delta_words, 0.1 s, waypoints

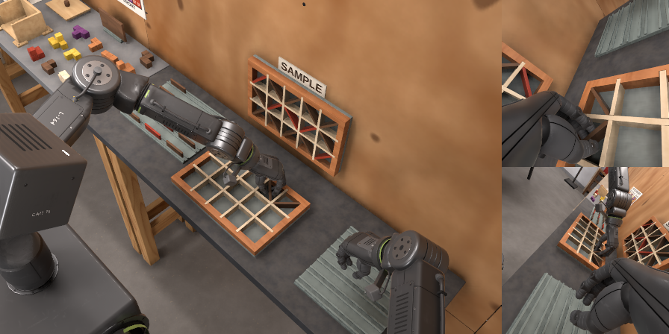R 199 865 451, 0 100 0, -57 0 82, 14, tips 13 26 104, 20 53 105, 5 53 105, -9 33 55, -17 33 50. L 51 970 718, 3 100 2, -100 3 -2, 5, tips 13 -31 105, 20 -48 106, 6 -48 105, -8 -35 47, -18 -35 43. Base. Camera 995, 0 78 63, 100 0 0

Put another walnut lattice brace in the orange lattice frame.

R right 0 tipaway 0 close 1t500500500i500500500m500500500r500500500l500500500 L down 2 cw 1 open 3t500502500i500499500m500498500r500499500l501501501 B500500500
